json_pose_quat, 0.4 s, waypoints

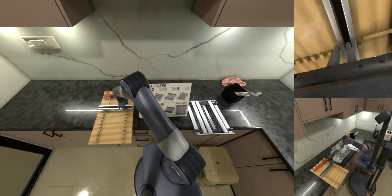R 492 357 42, 0 0 -100, 100 3 0, 19. Base. Head 0 52. Camera 17 155 786, 62 0 -78, 0 -100 0
{"arm": {"position": [0.492, 0.357, 0.042], "rotation": [0.002, 0.696, 0.718, -0.001], "gripper": 0.019}, "base": [0.000, 0.000, 0.000], "head": [0.000, 0.899]}

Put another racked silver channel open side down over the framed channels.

{"arm": {"position": [0.493, 0.357, 0.042], "gripper": 0.000}, "head": [-0.001, 0.898]}
